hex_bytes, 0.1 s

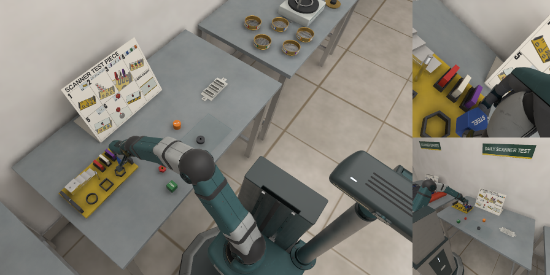R -303 1209 649, 0 100 0, -76 0 64, 16, tips 15 25 124, 15 68 125, 7 44 63. Base. Camera 1301, 4 85 53, 100 -5 0

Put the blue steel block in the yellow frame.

8577E684F7FE7FC7C8FC5800800800800800800800800800800800800
